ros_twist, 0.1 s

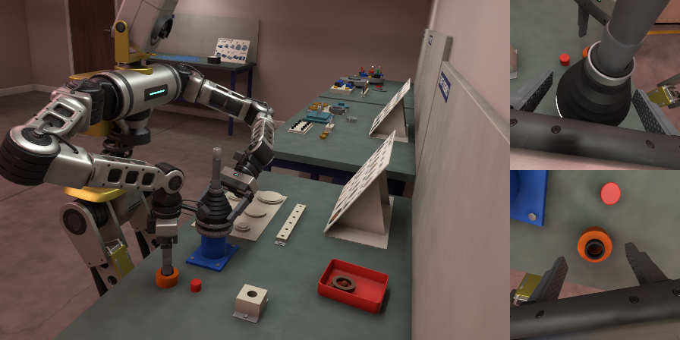R 296 -259 66, 0 0 -100, 50 -87 0, 80. L 350 -106 141, -31 -76 -58, -93 38 0, 110. Base. Camera 745 -1009 632, -29 89 -35, 94 33 7

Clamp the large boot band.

right_twist: {linear: {x: 0.000, y: 0.000, z: 0.000}, angular: {x: 0.00, y: 0.00, z: 0.00}}
right_gripper: {position: 0.080}
left_twist: {linear: {x: 0.000, y: 0.003, z: -0.041}, angular: {x: 0.00, y: 0.00, z: 0.00}}
left_gripper: {position: 0.110}
cmd_vel: {linear: {x: 0.000, y: 0.000}, angular: {z: 0.00}}
